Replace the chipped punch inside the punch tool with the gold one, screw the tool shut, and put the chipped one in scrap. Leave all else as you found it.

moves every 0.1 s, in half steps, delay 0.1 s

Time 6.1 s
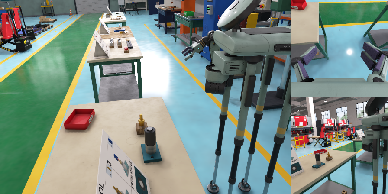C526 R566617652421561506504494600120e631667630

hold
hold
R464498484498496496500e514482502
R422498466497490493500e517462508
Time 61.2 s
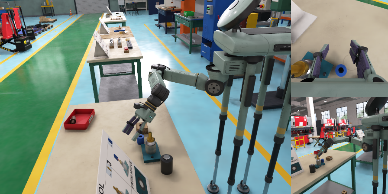C526 R477657470443570457439499579062e515621587

R542500547507420492503
R544502546502416495491
R537520536496428500500
R527540520492446502500
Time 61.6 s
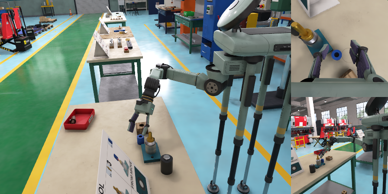C526 R485658479474572436407499537056e524629604

R514556507494470501500
R504556498497488499460
R500538496500498500460
R498516496502500499460
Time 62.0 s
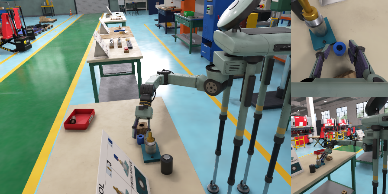C526 R487668479483571431403500524046e526639606

R500502500502500499460
R500500500500500500462
hold
hold
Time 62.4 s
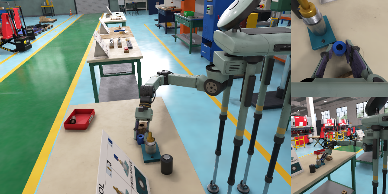C526 R487669479483571431403500524034e525639606

hold
hold
R500482500
R500458500
